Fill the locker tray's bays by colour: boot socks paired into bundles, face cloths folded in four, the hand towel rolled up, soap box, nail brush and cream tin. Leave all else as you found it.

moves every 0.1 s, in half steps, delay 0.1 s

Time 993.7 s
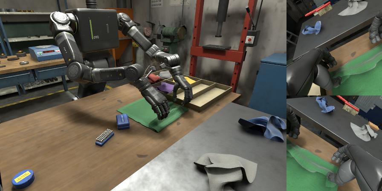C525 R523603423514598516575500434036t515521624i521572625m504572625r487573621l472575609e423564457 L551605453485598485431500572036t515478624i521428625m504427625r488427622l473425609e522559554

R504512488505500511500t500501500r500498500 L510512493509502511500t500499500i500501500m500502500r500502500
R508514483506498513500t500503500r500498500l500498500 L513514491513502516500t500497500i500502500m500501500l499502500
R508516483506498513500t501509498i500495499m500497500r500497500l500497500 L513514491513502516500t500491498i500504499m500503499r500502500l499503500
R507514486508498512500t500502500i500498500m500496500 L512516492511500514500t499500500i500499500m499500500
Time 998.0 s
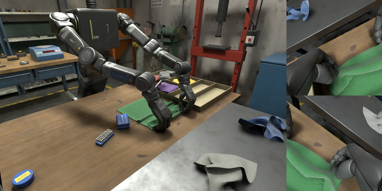C525 R525615419495596527575521437000t516543622i521560625m504557625r488554621l472555609e441547457 L554616451468595500434478572000t516457622i520442626m504444625r488449621l473447609e517548536

R496478505487500484500t500508497i500491497 L496476505486500483500t501483492i499516494m500506497
R493478504486500483500t500507498m500497499 L493478507485500481500t501491497i500512497m501504499r500501500e514528551
R488478508485500481500t500509497i499490497m500496499r500499500l500499500 L489480509484500482500i501511496e512526552
R488478510485500481500t500507497 L489480509484500482500e508526545
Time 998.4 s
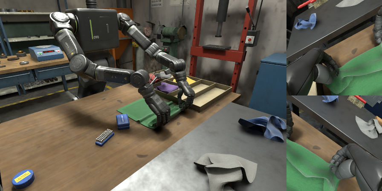C525 R525611419505598519576509436000t517544622i521560626m504557625r488554621l472555609e430556453 L555612451479597492432492573000t516458623i520442626m504445625r488450621l473448609e520555547

R486484511484500482500t500509497i499489497m501495498 L489482512485500481500t500488496i499512496m500505498l499501500
R489486512484500482500t500508497i499490497r500499500 L486484511484502482500t500490496i499512496
R487490513486500483500 L487490513485502484500
R485494514486500483500 L487496516485500484500i500512496
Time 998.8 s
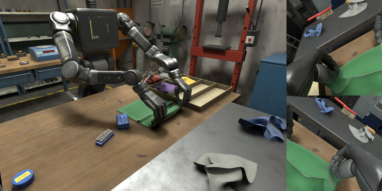C525 R523607421519598506576489436000t517544622i521560626m504557626r488552621l472554609e419563453 L553609453493598479433511573000t516458623i521442627m504445626r488450621l472449609e521561557

R484498515486500483500 L485498517485498484500
R484500515486500483500 L484502515485500484500
R482500516484500482500i500490496 L484502515485500484500
R484500515485500484500 L484500515486500485500
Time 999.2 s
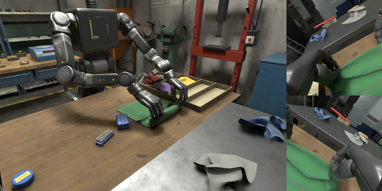C525 R520607424531595496573473437000t517544622i521560626m504557626r488552621l472554609e410569455 L550609455505595469435527571000t517458623i522442627m504445626r488450621l472449609e519567565

R490500511t500510496i500489496 L488500510491500489500
R496498505498500497500t500508497
hold
R500500500
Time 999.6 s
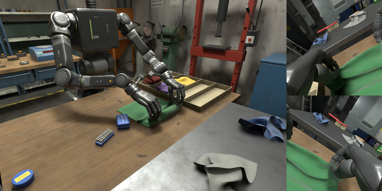C525 R519607425537593491572466439000t517544622i522560626m504557626r488552621l472554609e405573458 L549609457511592463437535569000t517458623i522442627m504445626r488450621l472449609e515571570

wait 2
Ri499490497
hold
R495500503498500497500 L498500504497500499500
R491504508492500491500 L493504507493500493500
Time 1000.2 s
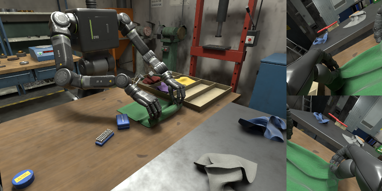C525 R519607425537593491572466439000t517544622i522560626m504557626r488552621l472554609e406573458 L549609457511592463437535569000t517458623i522442627m504445626r488450621l472449609e515571570

R489508512487500487500 L488506510489500486500
R487508513486500485500 L486506511486498485500
R486508511487502487500 L486508511486498485500
R486510511487502487500t500510496i499489496 L486510511486500485500
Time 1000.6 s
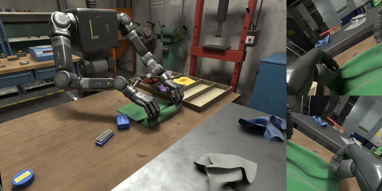C525 R517609427544589485569456442000t517544622i522560626m504557626r488552621l472554609e401577463 L548610458517589457439544566000t517458623i522442627m504445626r488450621l472449609e511576573

R490508511488500489500t499508497 L487508509490500488500t500490497
Rt500511496i499488496m500495498 L494504506
Rt499508497i499490496
R497498499 Lr500501500
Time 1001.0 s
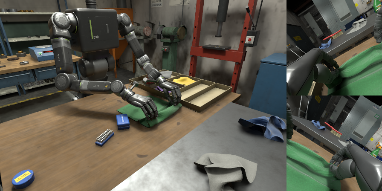C525 R515610428550584478565447445000t517544622i522560626m504557626r488552621l472554609e399581470 L546612460524584451443553563000t517457623i522442627m504445626r488450621l472449609e504580576

Rr500499500l500499500
hold
Rt500508497
R498498501499500498500
R493500507497500495500 L491500508495500496500
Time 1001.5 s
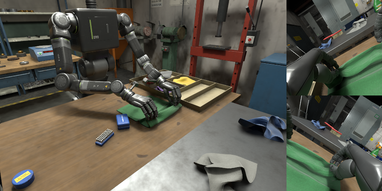C525 R515610428550584478565447445000t517544622i522560626m504557626r488551621l472553609e398581470 L546612459524584451443553563000t517457623i522442627m504445626r487451621l472449609e504580576

R485502514492500491500e482516528 L484502515490500492500
R481500522491500489500e478520540 L479504519489500490500t500489495i498513495
R479502523491500489500t500509496i499488496e480520546 L481502519489500490500t500490497
R480504520492500491500t500508497i499489497e485518546 L483504518490500492500
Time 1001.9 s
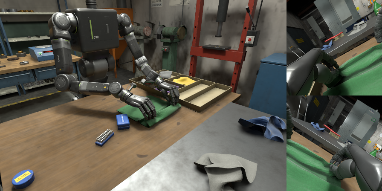C525 R513611430554580475562442448000t517544622i522560626m504557626r488551621l472553609e395584475 L544612461528580447445558560000t517457623i522441627m504445626r488451621l472449609e498583579

R482508516493502493500t500509496i499488496e487516542 L485508517493500493500t500490497
R484508515496502493500t500508497i499489496e488514541 L484508515494500494500t500490496
R485508514497500495500e491512537 L484506513495500496500l500501500
R489504509498500497500e495506525 L489504509
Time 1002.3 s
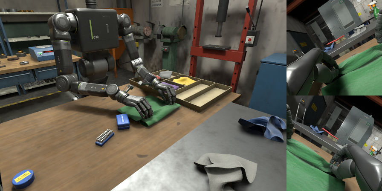C525 R509612434558576470558436450000t517544622i522560626m504557626r488551621l472553609e392587483 L540614465532576443449564557000t516457623i521441627m504444626r488451621l472449609e490587581

Le495502503
L500498500499500498500
hold
hold
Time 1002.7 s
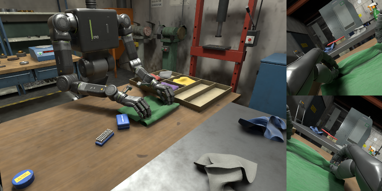C525 R508613435559575470557434451000t517544622i521560626m504557626r488551621l472553609e391588486 L539614466533574442449566556000t516457623i521441627m504444626r487451621l472450609e487588582

hold
hold
L500500500
hold
hold
L501498502
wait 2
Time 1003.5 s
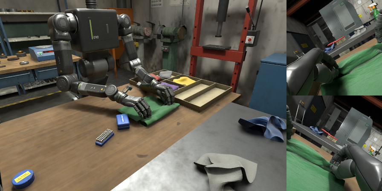C525 R508613435559575470557435451000t517544622i521560626m504557626r488551621l472553609e391588486 L539614466533574442450566556000t516457623i521441627m504444626r487451621l472450609e487588582

hold
R495500503501500502500 L497498502502500503500
R493500507502500503500 L493498507505500504500
R491500508503500505500 L491498508505500504500
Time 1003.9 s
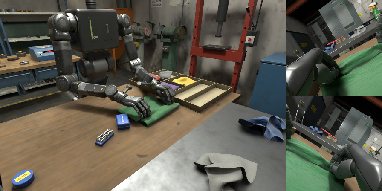C525 R508613435559575470558435450000t517544622i521560626m504557626r488551621l472553609e391588486 L539614466532575442449565556000t516457623i521441627m504444626r487451621l472450609e488588583

R491500508504500507500 L489498509505500504500i500513496
R494500506 L494498506
hold
hold
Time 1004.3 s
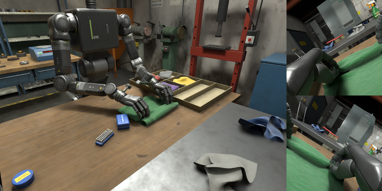C525 R506613437556578472560438449000t517544622i521560626m504557626r488551621l472553609e389588484 L537614468530577444447562558000t517457623i522442627m504445626r487451621l472450609e490587585

hold
hold
hold
R500500500
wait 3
R501498502503500501500t500507498i499490497m500496498r500501500l500501500 L497498502501500502500t499491497i499512496l500499500
R499496503504500502500t499500500i499494498m500499499r500504500l500504500 L495496503504500502500t499497499i499507497m500502499r500496501l500496500
R497492502502500503500t498492501i500499499m500502499r500508500l501506500 L495494503505500504500t498506500i499500498m500496499r500493500l499491500
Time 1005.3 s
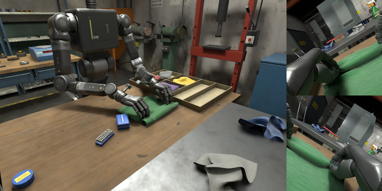C525 R506613437556578472560439449000t517544622i521560626m504557626r488551621l472553609e389588483 L537614468530578445447562558000t517458623i522442627m504445626r487451621l472450609e490587585

R495492503502500503500t498491501i500499499l501506500 L498494504503500505500t498506501i499501498m500498499r500493500l500493500
R495494503503500505500t499487502i500505500m500507500r500508500l500506500 L496496505502500503500t499512501i499495499m501492500r500493499l500489500
R496494505t500493501i500503500m500503500r500504500l500505500 L496496505504500502500t499507501i500497500m500497500r500494500l500494500
R496492505504500502500t500492500i500507500m500507500r500507500l500507500 L495492503505500504500t500508500i500492500m500493500r500491500l500493500
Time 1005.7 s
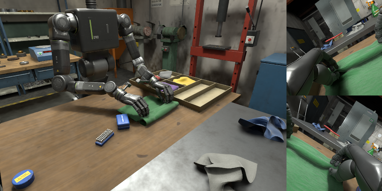C525 R505612438553581474562442447013t515533624i521561625m504561625r488561621l473561609e388587480 L536614469528580447445559560012t515466624i521440625m504440625r488443621l472439609e493586586

R498490504505500504500t500499500i500502500m500501500r500503500l500504500 L498490504505500504500t500503500i500497500m500498500r500495501l500497500
R500484500507500507500t500495500i500506500m500505500r500506500l500507500 L498486501507500507500t500506500i500494500m500494500r500492500l500493500
R500482500510500512500t500498500i500503500m500502500r500503500l500504500 L500484500509500511500t500502500i500498500m500497500r500497500l500497500e541480497
R500480500511500514500t500495500i500505500m500505500r500505500l500505500 L502480499513500513500t500505500i500495500m500495500r500494500l500494500
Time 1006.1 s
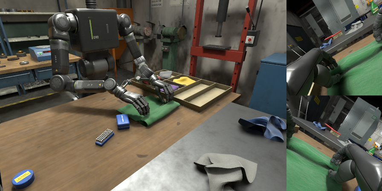C525 R505610438550584478564447445023t515528624i521566625m504566625r488566621l473568609e387586477 L535612470524584451443553562023t515472624i521434625m504434625r487434621l472432609e497584587

R500480500513500516500t500498500i500501500m500502500r500502500l500502500 L502480499516500513500t500502500i500498500m500498500r500498500l500498500
R502482499513498516500t500496500i500503500m500504500r500504500l500504500 L502482499516500513500t500504500i500496500m500496500r500496500l500496500
R502482496514498515500 L503482498514500515500t500503500r500497500
R507482493516500518500 L507482493515500516500
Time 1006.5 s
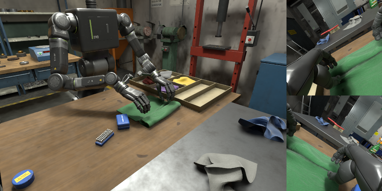C525 R505607438541590486570459441031t515524624i521569625m504570625r488571621l473572609e389582469 L535609470516590460438541567030t515476624i521431625m504430625r487430621l472428609e506580585

R511484491519500521500i500501500 L510484489519500519500
R516486487520500523500e545470456 L513486487523500521500
R517490486521500522500 L515488486524502522500
R515490486521500522500 L516488485521502522500
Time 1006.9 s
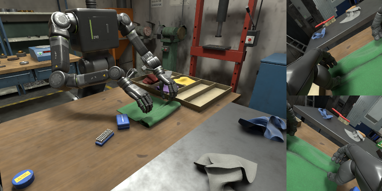C525 R507605437527596498574478437033t515522624i521571625m504571625r488572621l473574609e396577461 L537606468503596473434522572033t515477624i521429625m504429625r487428622l472427609e513575578

R516488487521500522500 L516488485521500522500
R516488487520500523500 L515488486521500522500
R516488487520500523500 L513488484521500522500
R515490486521500522500 L513490484520500520500
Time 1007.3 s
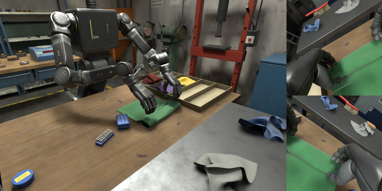C525 R510603434512599512576498435034t515522624i521571625m504571625r488572621l473574609e407570455 L540605466489599487432502574033t515477624i521429625m504429625r487428622l472427609e518569567

R513490487520500520500 L512490485519500519500
R507490493513500513500 L507492493513500513500
R502494499503500505500 L502494499
hold
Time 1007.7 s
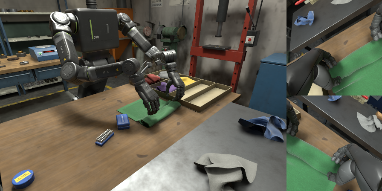C525 R512602432498597525575518436034t515522624i521571625m504571625r488572621l473574609e417564453 L542604463475597501434482573033t515477624i521429625m504429625r487428622l472427609e520562557

hold
hold
hold
R507506493501500502500 L506506494
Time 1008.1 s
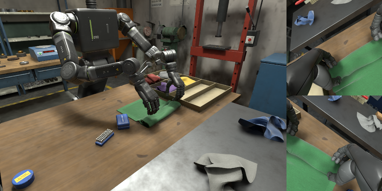C525 R512602432499597525575517436034t515522624i521571625m504571625r488572621l473574609e418564453 L541603464475597500433483573033t515477624i521429625m504429625r487428622l472427609e521562557

R516512485 L511512488503500501500
R520514480502500503500 L516516485504500502500
R519514481504500502500 L517514482505500504500
R518516484504500502500 L516514485
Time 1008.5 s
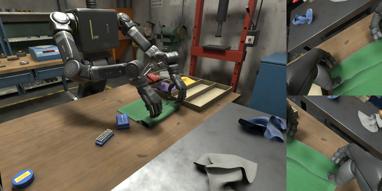C525 R515605429496596526574520436033t515522624i521571625m504571625r488572621l473574609e422562453 L544606461474597503434480572033t515477624i521429625m504429625r487428622l472427609e520561554

R515518486502500503500 L511516488502500503500
R510518489 L508520495
R505520492 L505520497
R501524497 L503522501
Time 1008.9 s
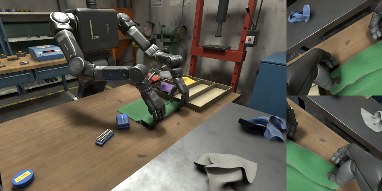C525 R518609426495596528574523437033t515522624i521571625m504571625r488572621l473574609e427558454 L547611458472596504434477572033t515477624i521429625m504429625r487428622l472427609e519558549

R500524500 L500522500
R498524501 L498524501
R497522499 L498522501
R498514501 L498514501
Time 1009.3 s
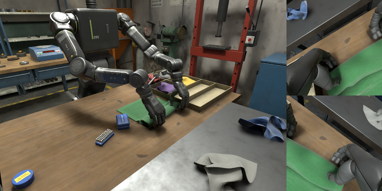C525 R518615426495596528574522437034t515522624i521571625m504571625r488572621l473574609e428559455 L547616458472596504434478572033t515477624i521429625m504429625r487428622l472427609e518559548

hold
hold
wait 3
R497496502
hold
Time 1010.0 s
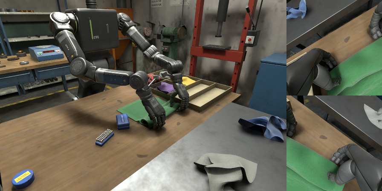C525 R518616426495596528574522437033t515522624i521571625m504571625r488572621l473574609e429559456 L547617458472596504434478572034t515477624i521429625m504429625r487428622l472427609e517559548

hold
hold
R498498501502500503500t500501500i500499500r500495500l500495500 L498498501504500502500t500499500i500499500r500504500l500504500
R499498503506500506500t501507499i500497499m500499500r500494500l500494500 L498498501506500506500t501493499i500502500m500501500r500506500l500505500
R499496503507500507500t500502500i500498500m500498500r500499500l500499500 L498498501506500506500t501484497i500507499m500504499r500505500
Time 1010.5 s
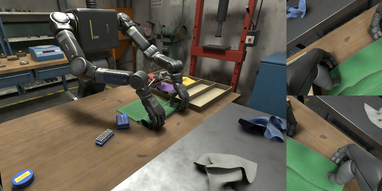C525 R518616426493596529574524437033t515523624i521571625m504571625r488570621l473571609e429559456 L547617458471595506434476571033t515477624i521429625m504429625r487430622l472429610e517559547

R499496503506500506500t500504500i500496500m500496500r500496500l500496500 L498498501506500506500t501482496i500509498m500504499
R498498501506500506500m500496500r500495500l500495500 L497498502507500507500t502477492i500512497m500507498r500502500l500502500
R498498501505500508500t500506500i500494500m500493500r500495500 L497498502507500507500t502479491i499513496m500508498r500503500l500503500
R499496503505500508500t500504500m500496500r500495500l500494500 L497498502506500506500t502484493r500504500l500504500
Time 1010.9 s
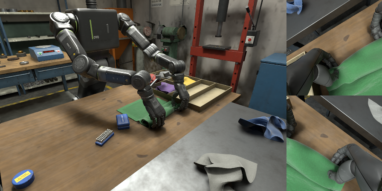C525 R518616426489594534572531438024t515527624i521566625m504567625r488564622l472566610e432556456 L547617459466594510436469570007t517458620i521437623m504435624r487434622l472432610e517556543

R498496504506500506500t500504500i500496500m500495500r500496500 L497498502506500506500t501486494i499511497m500506499
Rt500503500i500495500m500495500 L497498502t501485494i500512497r500503500l500503500
R498498501501500502500t500504500 Lm501506499r500503500l500503500
R498498501t500505498i500497499m500499499r500496500l500497500 Lt502484493i500513496m501507498r500503500l500503500
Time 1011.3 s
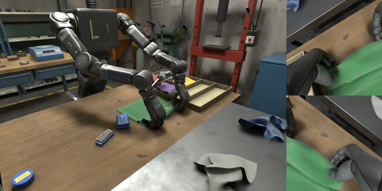C525 R518616426486592537571535439014t515532624i521561625m504561625r488560622l472561610e436553456 L546617459463592513437465569004t517457620i520438624m504438624r487438622l472436610e517554540

Rt501517494i499491497m500496498r500495500l500496500 Lt502483492i500514495r500503500l500503500
R497498502t503527489i499486495m500493497 Lm500507498
R497498502t503526489i499486495m500492497 Lt501482492i499515495
Rt503522490 Lm500507498r500501500l500501500
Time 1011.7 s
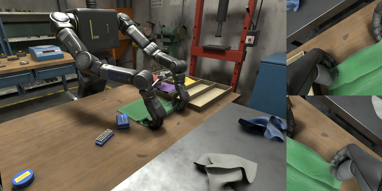C525 R518616426485592537571536439001t516541622i521558625m504557624r488555622l472557610e436553456 L546617459463592513437465569004t517457620i521438624m504439624r487441622l472440610e517554540

R498496504t503522490i499485494r500499500l500499500 L498498504m500507497r500501500
Rm501493498r500498500l500498500 Lt501481491i500516495m500508497r500502500l500502500
R497498502i499484494
Rt503523489r500498500l500498500
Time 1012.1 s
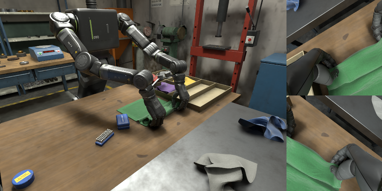C525 R518616427485592537571536439000t515542622i521558625m504557624r488554622l472556610e436553456 L546617459463592513437465569003t517457621i520439625m504439625r487442622l473441610e517554541

Ri499483494m500492497 Lt502480490i500516494m501508497r500502500l500501500
Rr500498500l500498500
Rt503524488i500482493 Lm501508497
Ri500482493m501492497 Lt501479490
Rt503525488r500499500 L497496502i498516494m500508497
Rl500499500 Ll500501500
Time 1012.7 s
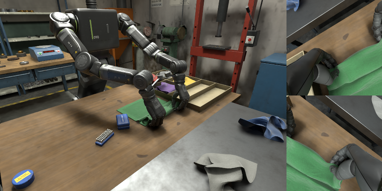C525 R518616427485592537571536439000t516542622i522557625m504556625r488552622l472553610e436553456 L546617459463592513437465569003t518457621i522439625m505440625r487444622l473442610e517554541

Rm500491496r500499500 Li499517494m500509497
L499498503
Lt501479490r500501500
Lt501478489m500509496l500501500
R498496501499500498500 L500496500i498517493
R504494495495500496500 L504494495497500495500r500501500
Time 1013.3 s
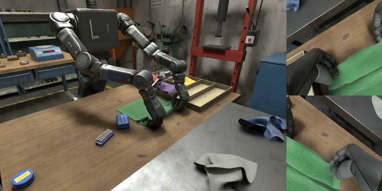C525 R518616427485592537571536439000t516542623i522557626m504556625r488551622l472552610e436553456 L546617459463592513437465569003t518457622i522440625m504441625r487445622l473443610e517554541

R508492490492500491500 L508492490492500491500
R512490490491500489500 L511492488489500490500
R512492490490500488500r500499500 L515492486488500489500
R514492489489500486500t503525488 L515490486487500487500
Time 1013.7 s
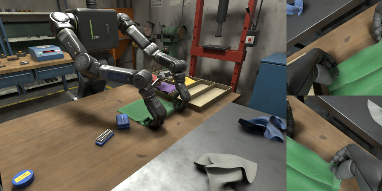C525 R519615425489594533573530438000t516542622i522557626m504556625r488551622l472552610e434554456 L548616457467594510435470570002t518457622i521439625m503441625r487446622l473444609e517555542

R513492487487500484500 L515492486484500487500
R511490488485500484500 L511492488484500487500
R507488493485500484500t503525488 L507490493483500485500e507514522
R502488499486500483500i498481492l500499500 L503486498483500485500
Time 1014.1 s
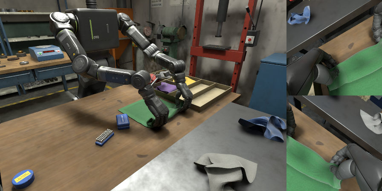C525 R523614421500597523575515436000t516542622i522558626m504556625r488550622l472552610e431557456 L552615453477597499433485573002t518457621i521439625m503441625r487446622l473444609e517557544

R497488502486500483500 L498486504483500485500t501478490
R493486507484500482500 L494486509483500485500
R489484509484500482500e456526498 L490486511483500485500i499518493
R487486513486500483500e454526499 L489486512483500485500i499519493r500501500l500501500
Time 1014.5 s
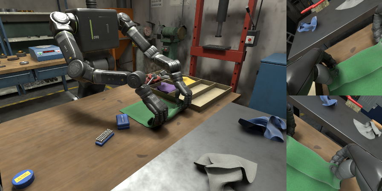C525 R524611421512598513576499435000t516543622i522558626m504556626r488550622l472552610e424563456 L553613453488598487433501574002t518456621i521439626m503441625r487446622l473444609e518562552

R485488514486500483500 L487488513483500485500m501510496
R482492516486500483500t503525488 L485492517483500485500
R480492518484500482500 L481492519482500483500t501479489i500520492
R477496520482500480500 L479496523481498481500r500501499
